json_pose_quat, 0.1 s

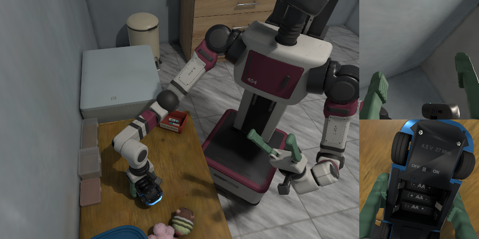R 545 -234 39, 3 10 -99, 93 -36 0, 82. L 390 86 413, 18 -66 73, 22 75 62, 100. Camera 827 75 909, -56 -33 -76, -53 84 3
{"right": {"position": [0.545, -0.234, 0.039], "rotation": [0.031, -0.824, -0.564, -0.042], "gripper": 0.082}, "left": {"position": [0.390, 0.086, 0.413], "rotation": [0.927, 0.345, 0.123, -0.074], "gripper": 0.100}}

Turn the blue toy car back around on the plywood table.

{"right": {"position": [0.547, -0.242, 0.039], "rotation": [0.024, -0.883, -0.467, -0.046], "gripper": 0.069}}
